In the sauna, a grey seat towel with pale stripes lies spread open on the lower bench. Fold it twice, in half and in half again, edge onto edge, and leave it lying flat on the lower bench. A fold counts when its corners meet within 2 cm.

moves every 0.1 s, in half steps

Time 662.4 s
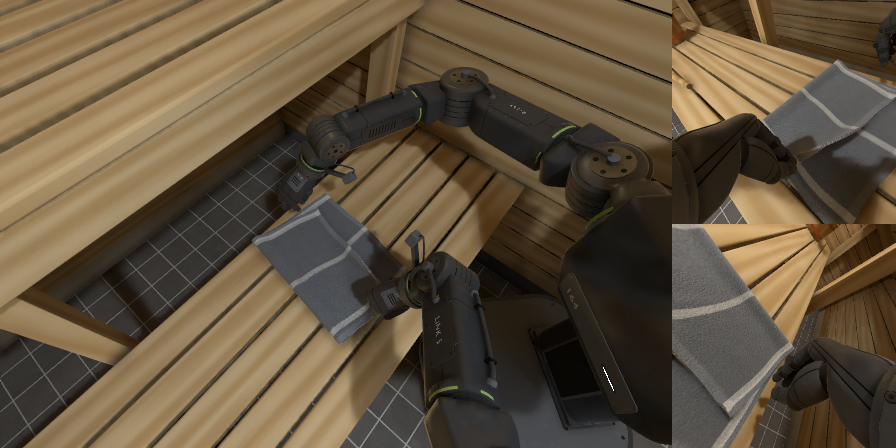C558 R479666370497597525426514435012t512526604i519551607m503552606r489553603l476554593e563614402 L523664317511587548587468539000t512470605i517464603m503458605r489462603l477460592e537591235

R551542521464510505500i499514499m500511499r500508499
R551542521464510505500m500507499r500505499l501506499
R543538518473508505500t501498500i500503499
R536532513t501500500i500500499r500503500
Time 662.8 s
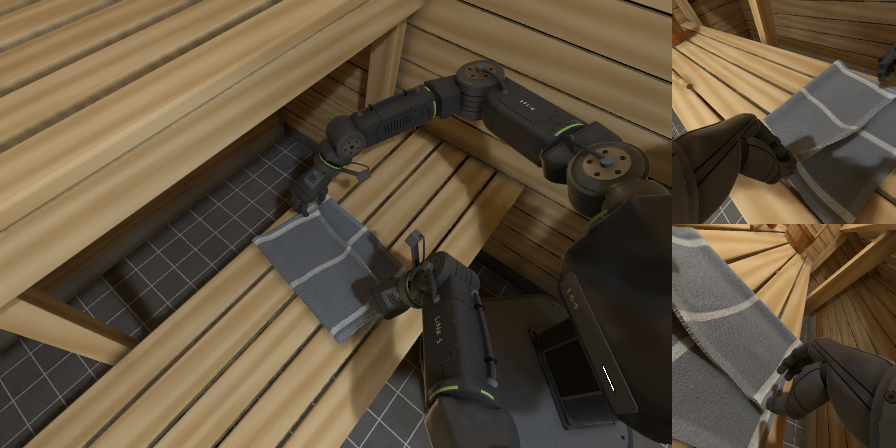C558 R485672372496600509423503437031t512517605i518561606m503561605r489560602l477562592e573614407 L523664317511587548587468539000t512470605i517464603m503458605r489462603l477460592e537591235

R527524509
R518514504497500499500
hold
hold
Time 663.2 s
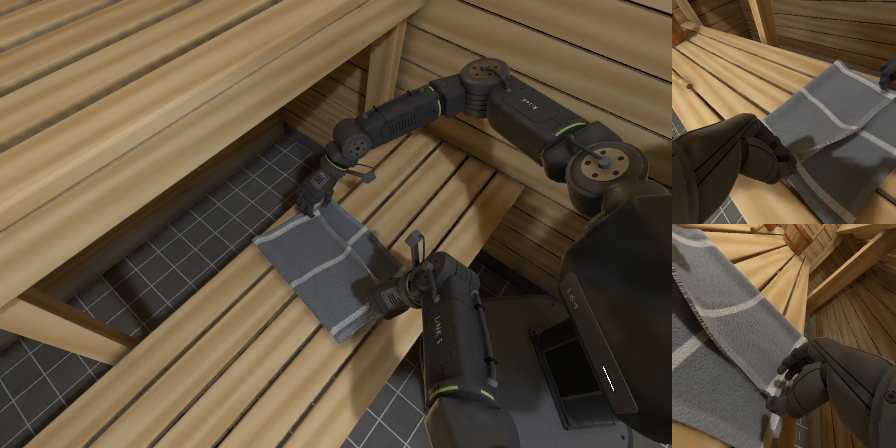C558 R489675373496600506422500437030t512518605i518560605m503561605r489561602l477563591e576614408 L523664317511587548587468539000t511470605i517464603m503458605r489462603l477460592e537591235

R502498499500500500500
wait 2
L507506505e498516505
L514516515500502500500e497538511
L528530528500504500500e496562518
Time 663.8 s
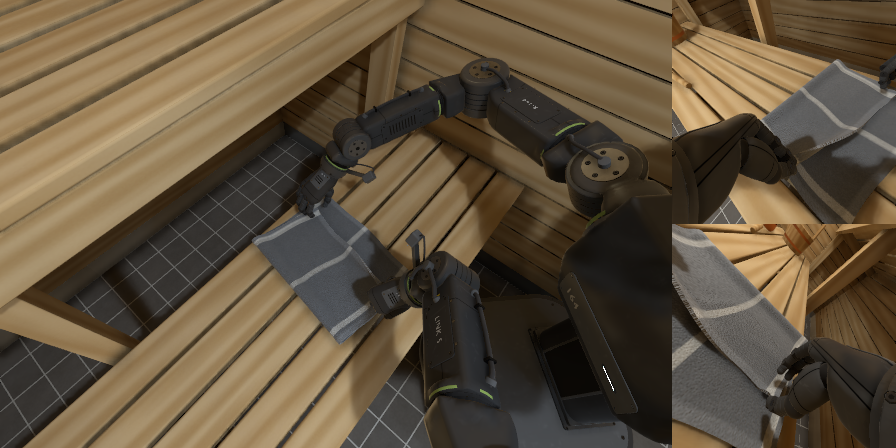C558 R489675373496600506422500437030t512518605i518560605m503561605r489561602l477563591e576614408 L524664318511587548587468538000t511470605i517464603m503458605r489462603l477460592e537593236

Re497500499 L538542539500506500500e498588526
L545550549500508500500e502602530
L550554553500508500500e509610540
L549550551e515606537
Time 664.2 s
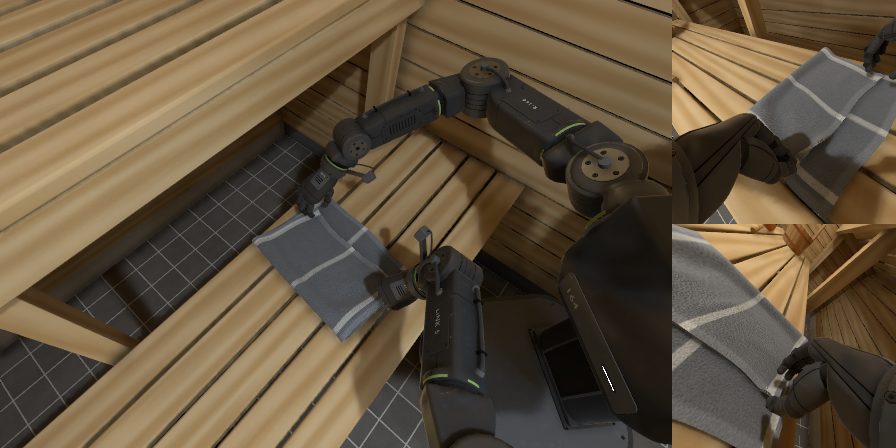C558 R489676373496600506422500437030t512518605i518560605m503561605r489561602l477563591e576614408 L530672325513587547588468535000t511470605i517464603m503458605r489462603l477460592e537607240

L544542547502506499500e519596537
L537530537t502490497e519578528
L528522528503504501500e516558519
L520514517t502491497e512538514
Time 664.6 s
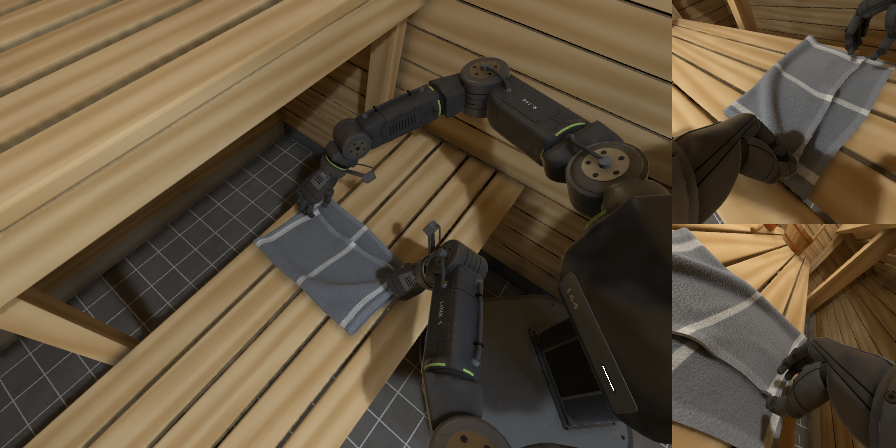C558 R489675373496600506422500437030t512518605i518560605m503561605r489561602l477563591e576614408 L536677331514587547589468533000t512470605i517464603m503458605r489462603l477460592e539620245

L512508510501502502500e507522510
hold
hold
hold
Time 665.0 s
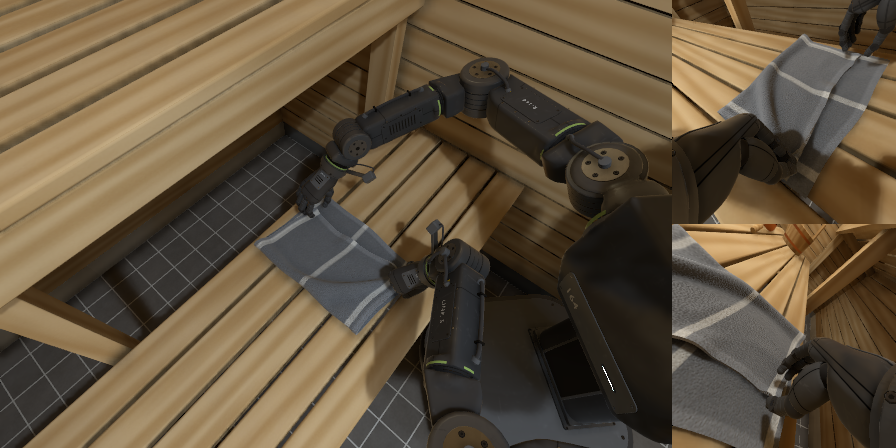C558 R489675373496600506422500437030t512518605i518560605m503561605r489561602l477563591e576614408 L537679333514587547589468532000t512470605i517464603m503458605r489462603l477460592e540623246

R500500500
R499512498
R495526496
R497534495
R497534495
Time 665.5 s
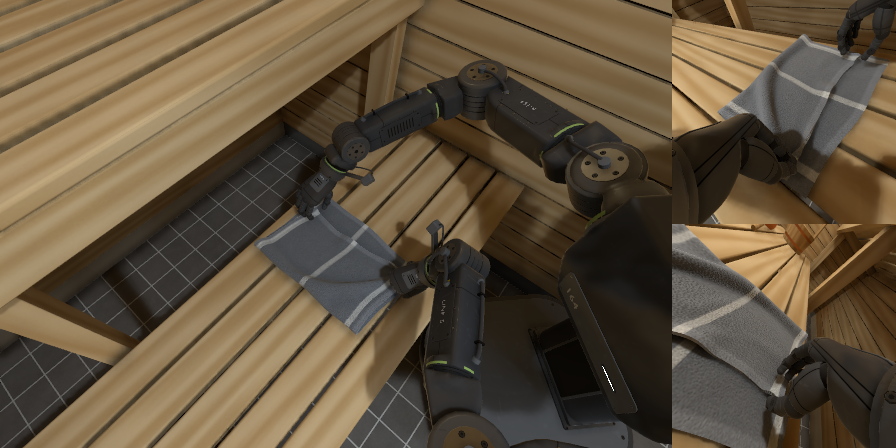C558 R488678373496600506422500437030t512518605i518560605m503561605r489561602l477563591e575615408 L537679333514587547589468532000t512469605i517464603m503458605r489462603l477460592e540623246

R500526496
R501516497
hold
R502504499
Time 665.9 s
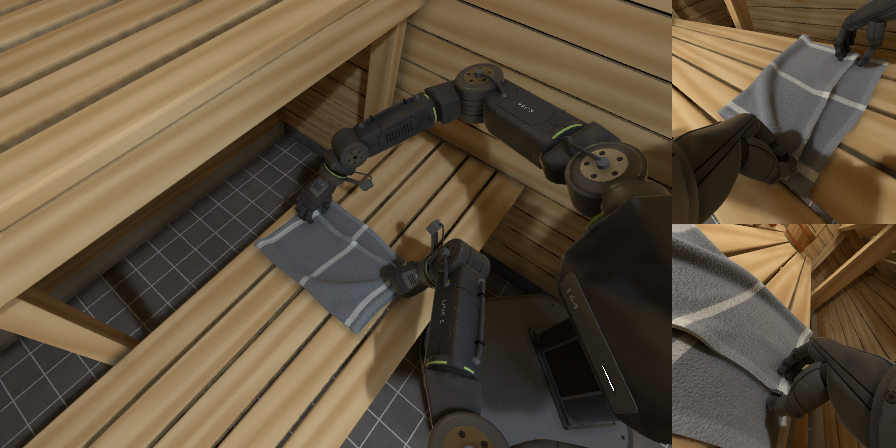C558 R488682373496600506422500437030t512518605i518560605m503561605r489561602l477563591e574616407 L537679333514587547589468532000t512469605i517464603m503458605r489462603l477460592e540623246

hold
Rm500500501
hold
Ri500501501
Rt500504500i500499500m500497500r500498500l500496500
Rt500506500i500496500m500495500r500495500l500494500
R502504499i500495500m500495500
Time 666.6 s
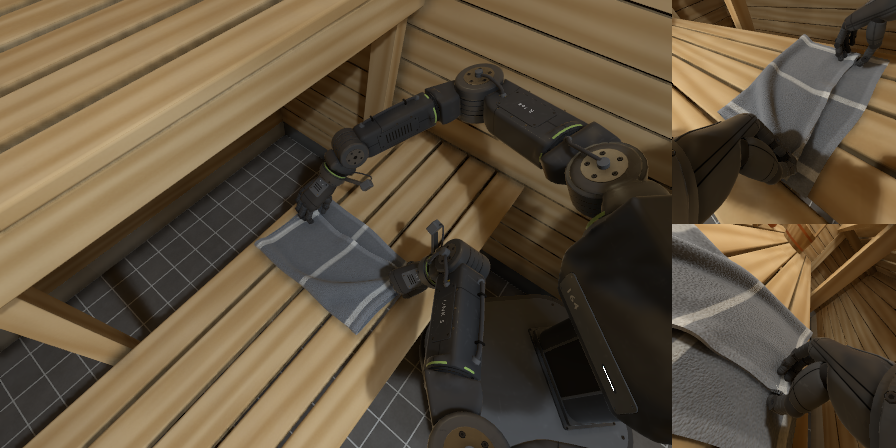C558 R488682373495600505422500437026t513520605i518559605m503559605r489559602l477559591e574616407 L537679333514587547589468532000t512469605i517464603m503458605r489462603l477460592e540623246

Rt500505500m500495500r500495500l500495500
Rt500505500i500495500m500495500r500495500l500495500
Ri500495500m500495500r500495500l500495500
Rt500505500i500495500m500494500r500495500l500495500
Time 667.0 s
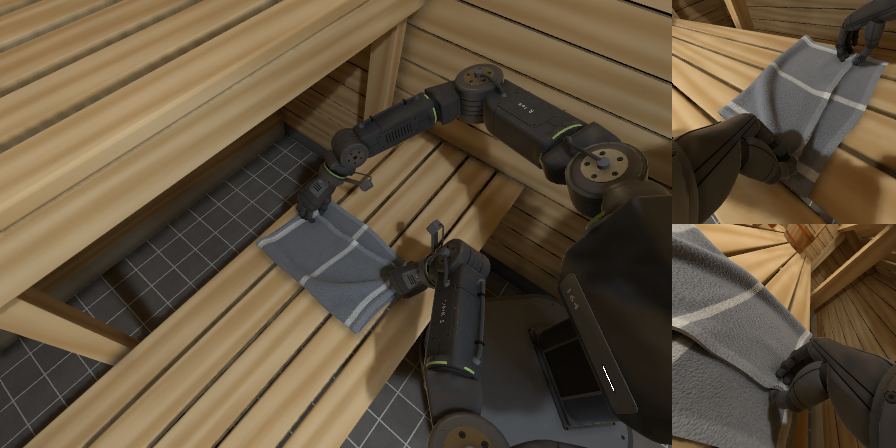C558 R487682372495600505422500437015t513526605i518554605m503553606r489553602l477553591e574616407 L537679333514587547589468532000t512469605i517464603m503458605r489462603l477460592e540623246

Rt500505500i500495500m500494500r500495500l500495500
Rt500505500i500494500m500494500r500495500l500495500
R503506501t500506500i500494500m500494500r500495500l500495500
Rt500506499i500494499m500493499r500495500l501495500
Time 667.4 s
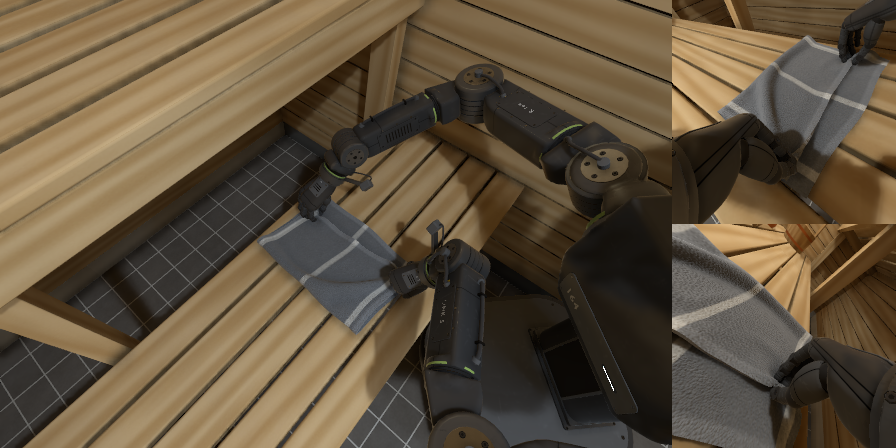C558 R487682372495600505422500437007t513529605i518549606m503548606r489547602l476547592e574616407 L537679333514587547589468532000t512469605i517464603m503458605r489462603l477460592e540623246

R503506501t500508499i500492499m500493499r500495500l501495500
R503504501t500506498i500496498m501497498r500494500l500495500
Rt501513496i499493498m501496498
Rt502519493i499489496m501494497r500496500l500497500
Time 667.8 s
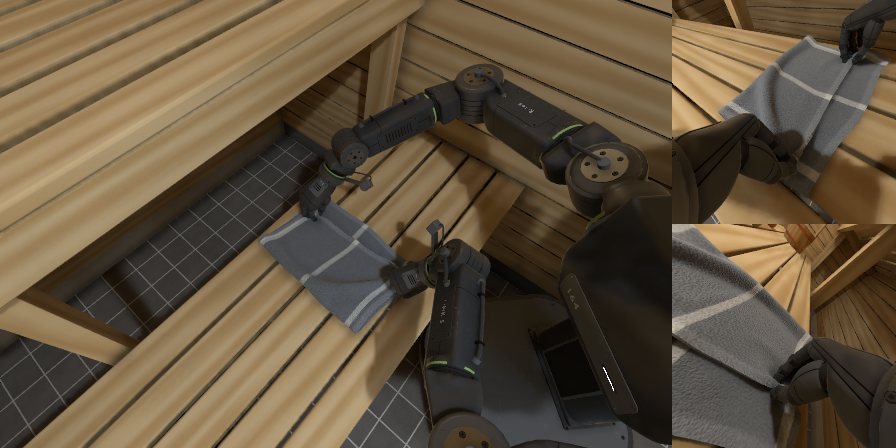C558 R487682373495600505422500437004t512530605i518548606m503546606r489540602l476541592e574616407 L537679333514587547589468532000t512469605i517464603m503458605r489462603l477460592e540623246

Rt502520493i499488496m500493497
hold
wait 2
R502494499
R503488501
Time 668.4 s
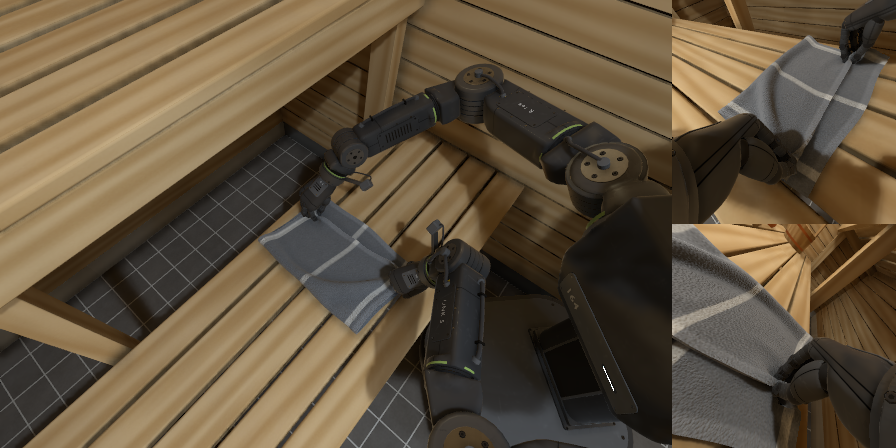C558 R487681373495600505422500437000t512533605i518547606m503545606r489538602l477540592e574616407 L537679333514587547589468532000t512469605i517464603m503458605r489462603l477460592e540623246

R503480501
R502474499
R502476499
hold
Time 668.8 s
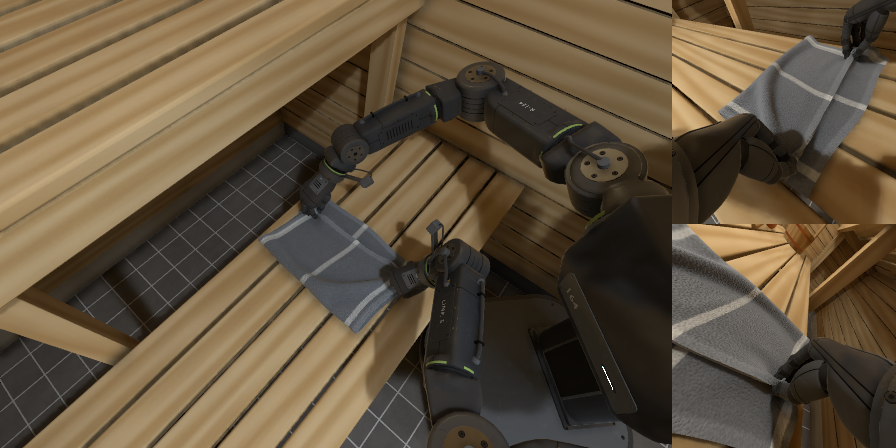C558 R488679373496600506422500437000t512534605i518547606m503545606r489538602l477540592e575615408 L537679333514587547589468532000t512469605i517464603m503458605r489462603l477460592e540623246

R502492499
hold
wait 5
R501502506
R501506515501498497500
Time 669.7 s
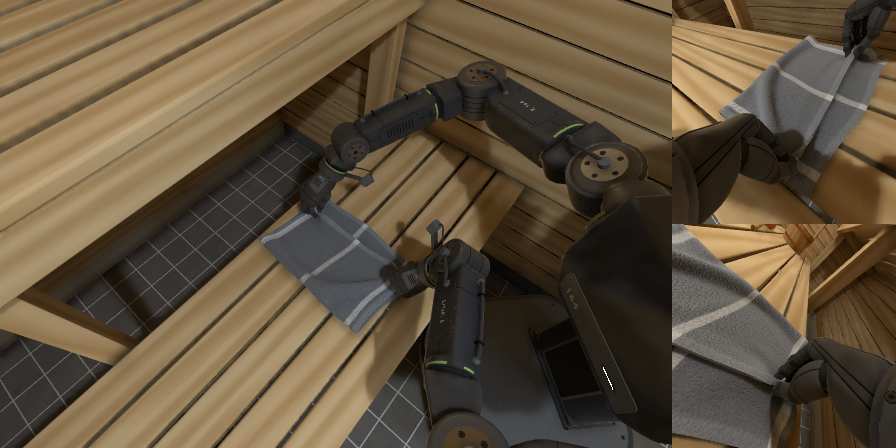C558 R488678373496600506422500437000t512534605i518547606m503545606r489538602l477540592e575615408 L537679333514587547589468532000t512469605i517464603m503458605r489462603l477460592e540623246

R502510526503496496500
R507510535504494494500
R513508538504494494500
R518506540504494494500
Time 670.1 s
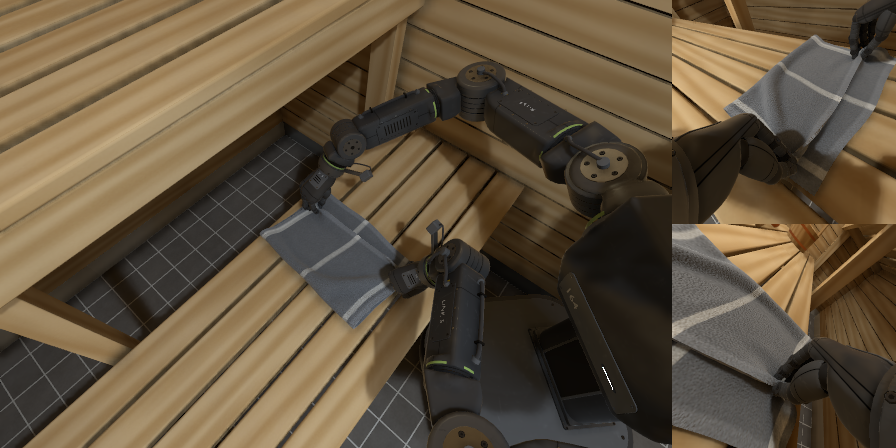C558 R488680377498600507424503436000t512534605i518547606m503545606r489538602l477540592e575615408 L537679333514587547589468532000t512469605i517464603m503458605r489462603l477460592e540623246

R524502539504494494500
R528500537505492493500
R527498531
R524496526504494495500
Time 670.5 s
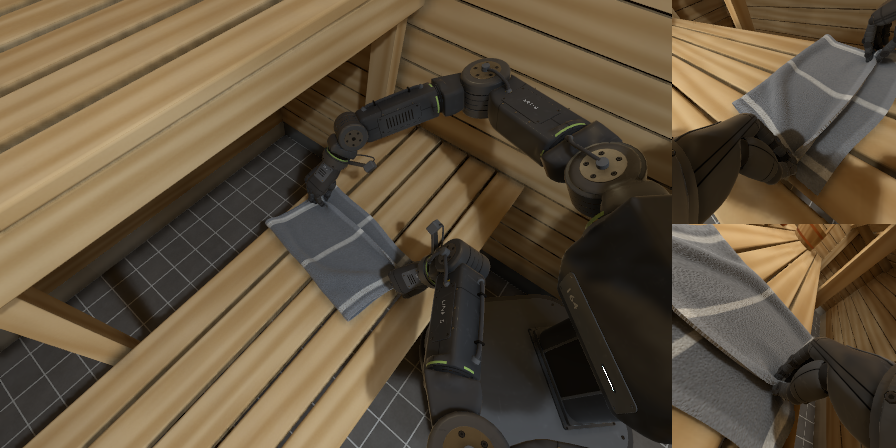C558 R492680383501600509426506433000t512534605i518547606m503545606r489538602l477540592e577614409 L537679333514587547589468532000t512469605i517464603m503458605r489462603l477460592e540623246

R517496516
hold
hold
hold
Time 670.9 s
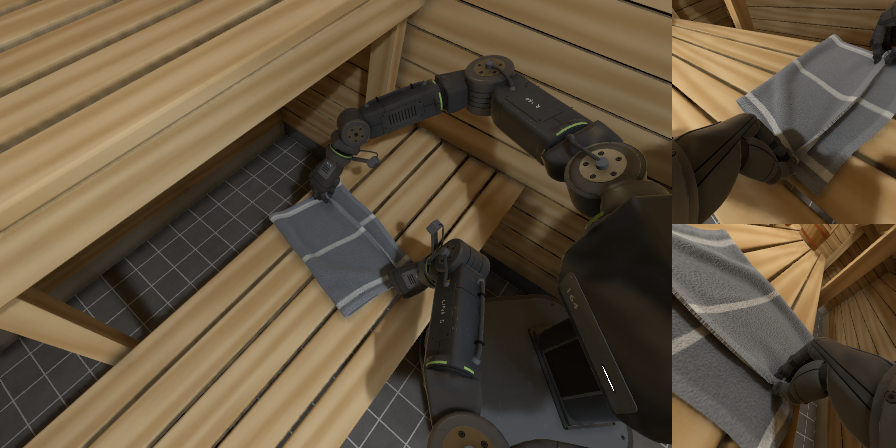C558 R494680386502599510427509432000t512534605i518547606m503545606r489538602l477540592e578613410 L537679333514587547589468532000t512469605i517464603m503458605r489462603l477460592e540623246

hold
R502476495
R502454490
R501438488
R501440488
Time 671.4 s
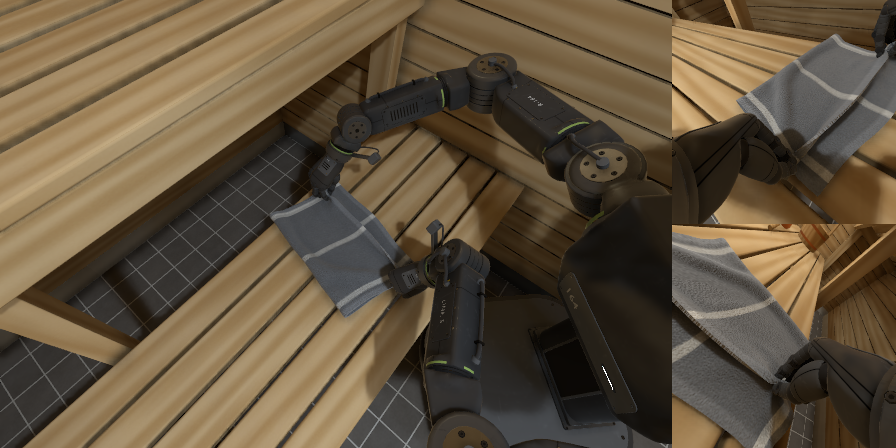C558 R494676385502599510427509432000t512534605i518547606m503545606r489538602l477540592e579612410 L537679333514587547589468532000t512469605i517464603m503458605r489462603l477460592e540623246

R502458490
R502476495
hold
hold
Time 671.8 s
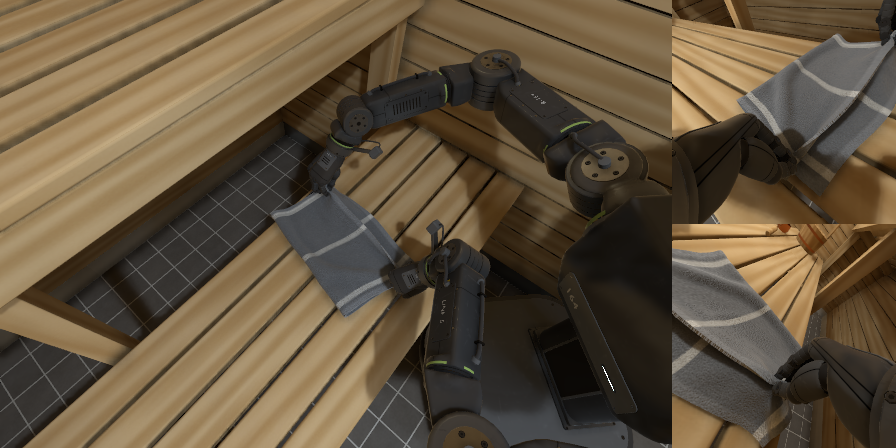C558 R494670384502599510427509432000t512534605i518547606m503545605r489538602l477540592e580610410 L537679333514587547589468532000t512469605i517464603m503458605r489462603l477460592e540623246

hold
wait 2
R500522496
R497544495
R497556495
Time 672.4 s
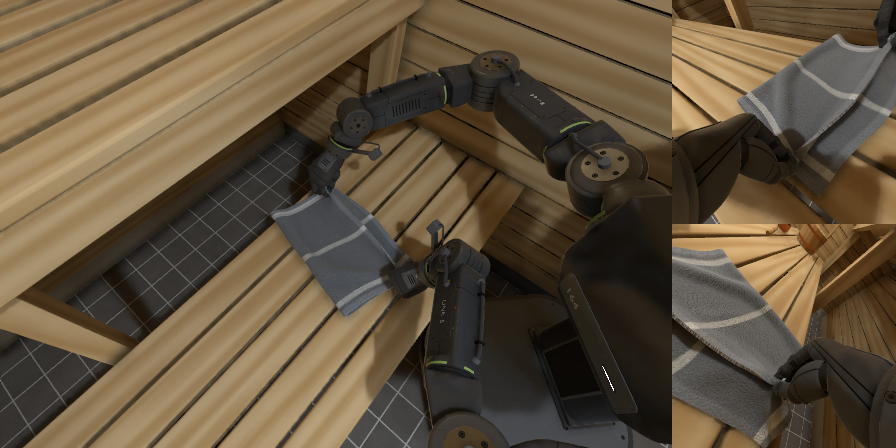C558 R494671384502599510427509432000t512534605i518547606m503545605r489538602l477540592e579611410 L537679333514587547589468532000t512469605i517464603m503458605r489462603l477460592e540623246

R498552496
R500534496
hold
hold
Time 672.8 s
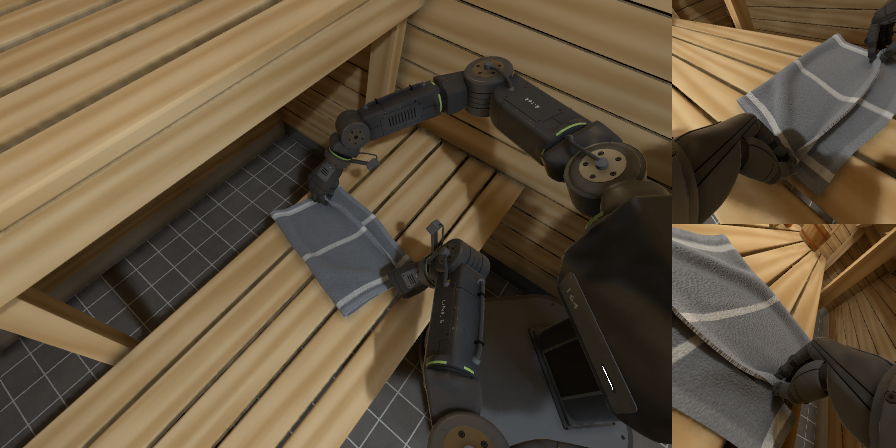C558 R494679383502599510427509432000t512534605i518547606m503544605r489538602l477540592e578614409 L537679333514587547589468532000t512469605i517464603m503458605r489462603l477460592e540623246

hold
hold
Rm501495498
Rt501508497i499495498m501500499r500505501l498505501
Rt500494499i500506499m501509500r499513501l498513501
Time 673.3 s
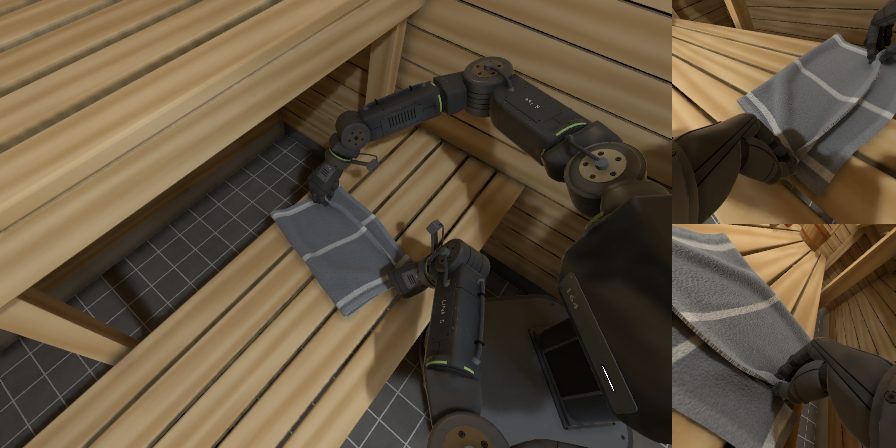C558 R494680383502599510427509432000t512534605i518547606m503545605r489541603l476542592e578614409 L537679333514587547589468532000t512469605i517464603m503458605r489462603l477460592e540623246

Rt500485500i500512499m500516500r499520500l500521500
Rt500483500i500514499r500515500
Rm500509500r501508499
Rt500494500i500504500r501506499l501505499
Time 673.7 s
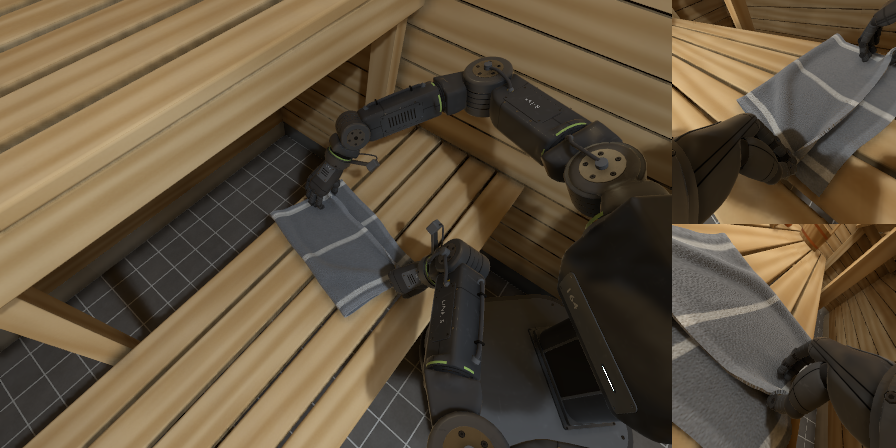C558 R494680383502599510427509432029t512519604i518561605m503560605r489557602l476561592e578614409 L537679333514587547589468532000t512469605i517464603m503458605r489462603l477460592e540623246

hold
hold
Rt500501500
R502496499t500501500
R502486499
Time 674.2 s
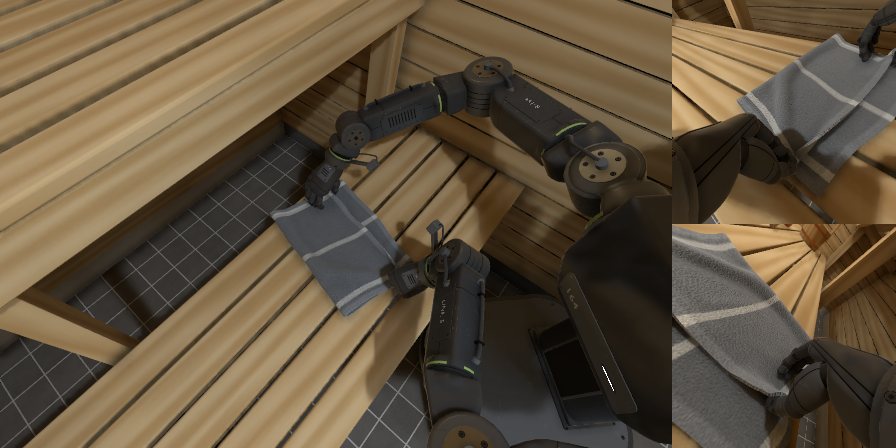C558 R494680383502599510427509432030t512518604i518560605m503561605r489561602l477563591e578614409 L537679333514587547589468532000t512469605i517464603m503458605r489462603l477460592e540623246

R502474499
R502462499
R502456499
R502464499
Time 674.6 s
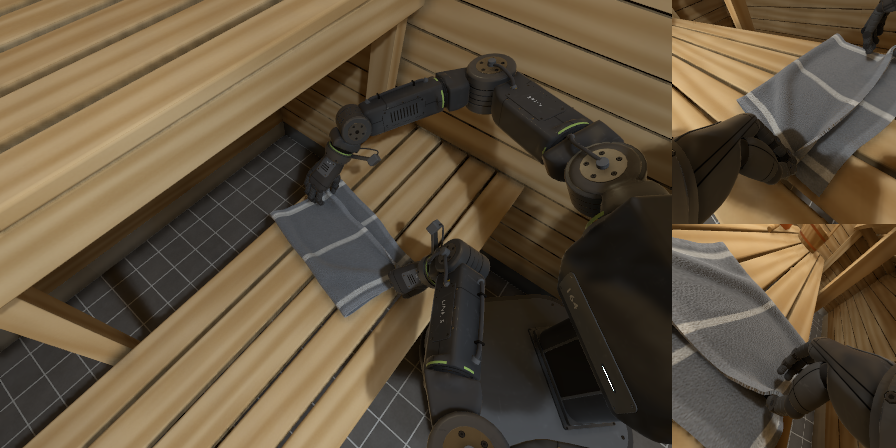C558 R494674383502599510427509432030t512518604i518560605m503561605r489561602l477563591e579612410 L537679333514587547589468532000t512469605i517464603m503458605r489462603l477460592e540623246

hold
R500488500
hold
hold
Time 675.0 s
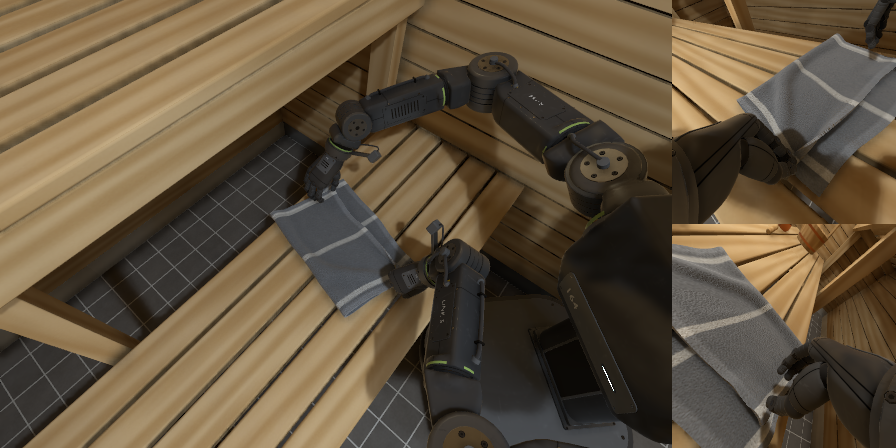C558 R494673383502599510427509432030t512518604i518560605m503561605r489561602l477563591e579612410 L537679333514587547589468532000t512469605i517464603m503458605r489462603l477460592e540623246

R501498497
hold
R503500501498502501500t500497500i500503500m500503500r500503500l500503500
R514508513496504509500t500495500i500505500m500505500r500505500l500504500
R523518527490508516500m500504500r500504500l500504500
R532532535487512522500
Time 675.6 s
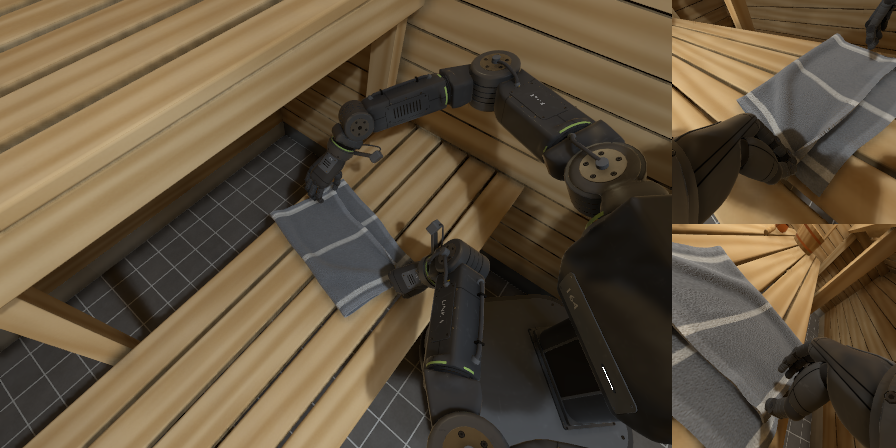C558 R494673384501600509426506433036t512515604i518564605m503564605r489565602l476566591e581611411 L537679333514587547589468532000t512469605i517464603m503458605r489462603l477460592e540623246

R533542537487512522500
R524544528491510518500
R514540518
R506528508
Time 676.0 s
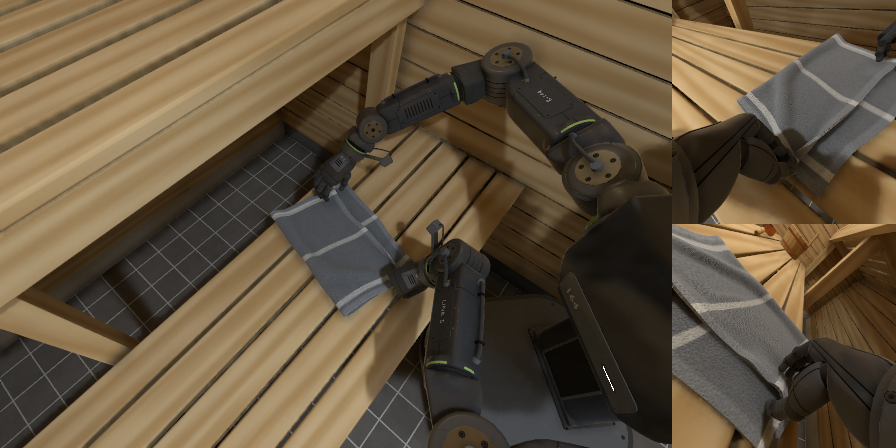C558 R498680389490599502423493437039t512513604i518565605m503565605r489566602l476567591e587608413 L537679333514587547589468532000t512469605i517464603m503458605r489462603l477460592e540623246

hold
hold
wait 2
Rt500496500i500502500m500503500r500503500l500503500
Rt501489500i500509500m500509500r500508500l500508500
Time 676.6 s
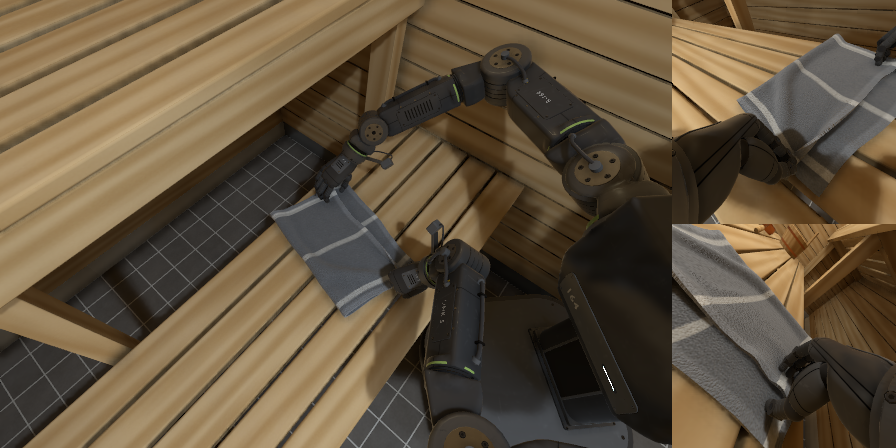C558 R498682389489599502422493437039t512514604i518566605m503566605r489566602l476568591e587609412 L537679333514587547589468532000t512469605i517464603m503458605r489462603l477460592e540623246

Rt501485500i500513500m500513499r500510500l501509500
Rt501484500i499513500m500513500
Rt501486499i499510499m500510499
R502504499t501488499m500502500l500501500
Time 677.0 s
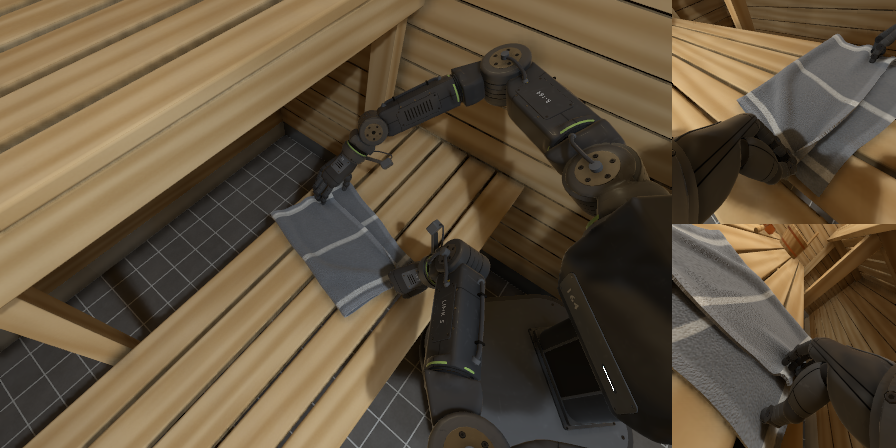C558 R498682390489599503422493437061t512505605i517578605m503579605r489575602l477577591e587609412 L537679333514587547589468532000t512469605i517464603m503458605r489462603l477460592e540623246

Rt501496499r500499500l500499500
Rt500507501i501495501m500497501r500498500l500498501
Rt501515500i501491501m500496500
Rt501518500i500489501m500495500
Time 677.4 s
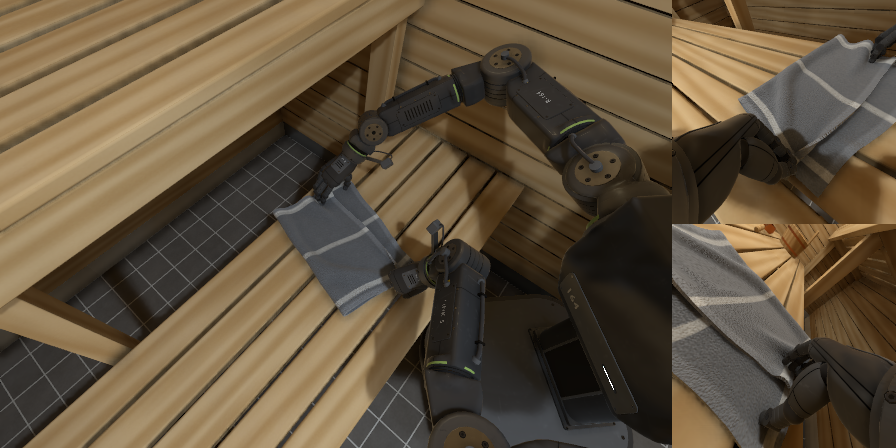C558 R498682390489599503422493438065t512501604i517580605m503579605r489575602l477574592e587609412 L537679333514587547589468532000t512469605i517464603m503458605r489462603l477460592e540623246

R501502497t501517499r500499500
Rt501511499i500493500m500496500r500496500l500497500
Rt501505500m500495500r500493500l500494500
Rt500501500i500495500m500495500r500492500l500493500
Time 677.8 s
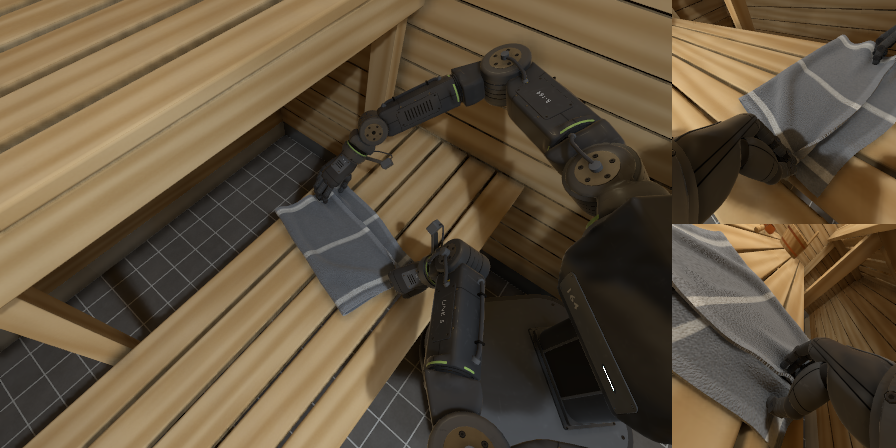C558 R498682390489599503422493437042t513518604i517572605m503573605r489572602l477573592e587609412 L537679333514587547589468532000t512469605i517463603m503458605r489462603l477460592e540623246

Rt500499500m500496500r500494500l500495500
Rm500497500r500495500l500496500
Rt500498500
Rt500496501i500499500m500500501r500500501l499501500
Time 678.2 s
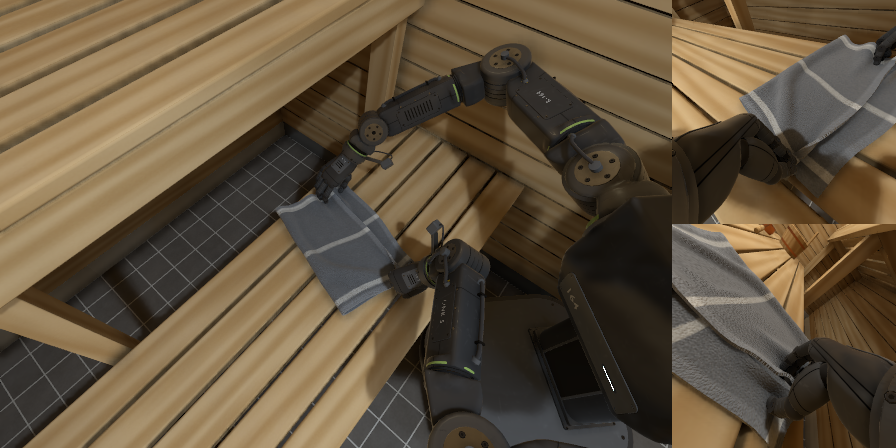C558 R498682390489599502422493437039t512517604i517569606m503569605r489564602l477565592e587609412 L537679333514587547589468532000t512469605i517463603m503458605r489462603l477460592e540623246

Rt500487502i500507501m500508501r500510501l500508499
Rt500478501i500513501m500516501r500517501l499518496
Rt501475499i500515500m500518500r500520500l500519495
Rt502477497i501513498m500514499r500516499
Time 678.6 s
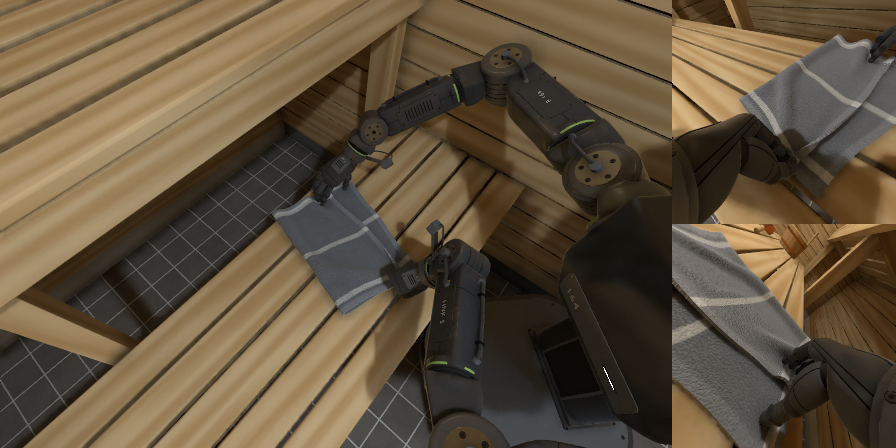C558 R498682390489599503422493437072t511499606i517583606m503585606r489582603l476584588e587609412 L537679333514587547589468532000t512469605i517463603m503458605r489462603l477460592e540623246

Rt502483496i501510497m500507499l500506497
Rt502486495i501508497m500504499
Ri500506497
hold
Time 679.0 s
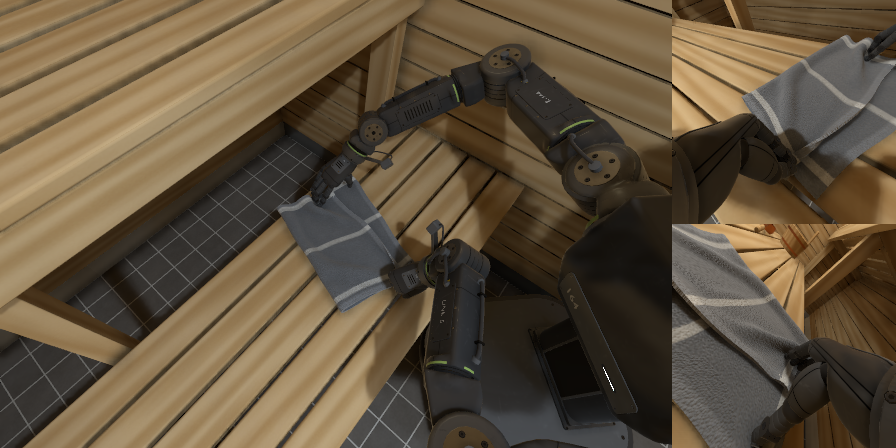C558 R498682390489599503422493437080t513486602i518590604m503590605r489588602l477586587e587609412 L537679333514587547589468532000t512469605i517463603m503458605r489462603l477460592e540623246

Ri500503499
Rt501499500i500502499
Rt501501500m501500500
Rt501503501m500499500
